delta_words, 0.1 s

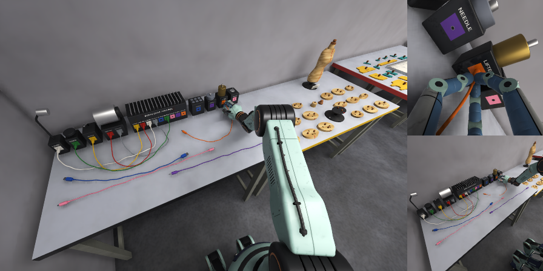R 147 634 830, -40 18 90, 72 -54 43, 4, tips 0 -12 147, 9 2 146, -8 5 147. Base. Camera 681, 0 75 67, 100 0 0

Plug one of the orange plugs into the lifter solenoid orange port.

R near 1 tipaway 0 close 4t500506496i497498498m509489492 B500500500
